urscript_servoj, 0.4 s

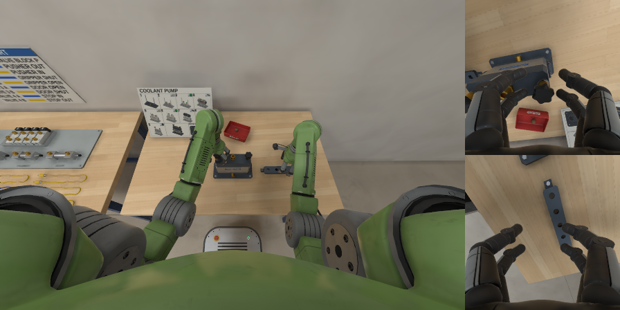R joints 9 -32 74 68 56 -143 65, 428 -253 164, 0 1 -100, 95 -31 0, 59, tips 19 -38 147, 18 37 147, -18 38 146, -18 -37 147. L joints -18 -19 69 63 118 150 34, 454 76 186, 0 0 -100, 21 98 0, 48, tips 19 32 147, 18 -32 147, -18 -31 146, -18 32 146. Torso joints 821. Base. Head 0 60. Camera 99 -1 831, 50 0 -87, 0 -100 0
servoj([0.1637, -0.5547, 1.2936, 1.1866, 0.9820, -2.4873, 1.1301]) # right
rq_move(136) # right
set_thumb([0.019, -0.038, 0.147]) # right
set_index([0.018, 0.037, 0.147]) # right
set_middle([-0.018, 0.038, 0.146]) # right
set_ring([-0.018, -0.037, 0.147]) # right
servoj([-0.3157, -0.3312, 1.2106, 1.1060, 2.0573, 2.6228, 0.5948]) # left
rq_move(158) # left
set_thumb([0.019, 0.032, 0.147]) # left
set_index([0.018, -0.032, 0.147]) # left
set_middle([-0.018, -0.031, 0.146]) # left
set_ring([-0.018, 0.032, 0.146]) # left
set_torso([0.821])
set_base([0.000, 0.000, 0.0000])
set_head([-0.0012, 1.0459])

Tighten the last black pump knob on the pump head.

servoj([0.1637, -0.5496, 1.2769, 1.1919, 0.9711, -2.4722, 1.1190]) # right
rq_move(135) # right
set_middle([-0.018, 0.038, 0.147]) # right
servoj([-0.3418, -0.2713, 1.1235, 1.1444, 2.0395, 2.6477, 1.4068]) # left
rq_move(157) # left
set_ring([-0.018, 0.031, 0.147]) # left
set_torso([0.825])
set_base([0.000, 0.000, 0.0002])
set_head([0.0001, 1.0444])
